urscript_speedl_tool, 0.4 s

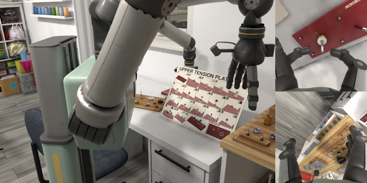R 280 253 629, 0 100 0, 11 0 99, 126, tips 0 -75 145, 23 74 147, 0 74 147, -23 74 147. L 303 545 1486, 0 100 0, -12 0 99, 40, tips 0 30 129, 23 -100 131, 0 -28 131, -23 -101 131. Base. Camera 629, -1 35 94, 100 4 0

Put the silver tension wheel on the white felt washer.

speedl(in_tool([0.000, 0.000, 0.000, 0.00, 0.00, 0.00]), a=5) # right
rq_move(0) # right
set_thumb([0.000, 0.000, 0.000]) # right
set_index([0.000, 0.000, 0.000]) # right
set_middle([0.000, 0.000, 0.000]) # right
set_ring([0.000, 0.000, 0.000]) # right
speedl(in_tool([-0.001, 0.002, -0.002, 0.00, 0.00, 0.00]), a=5) # left
rq_move(169) # left
set_thumb([0.000, 0.006, 0.006]) # left
set_index([0.000, 0.005, 0.004]) # left
set_middle([0.000, -0.007, 0.006]) # left
set_ring([0.000, 0.004, 0.004]) # left
set_base([0.000, 0.000, 0.000])
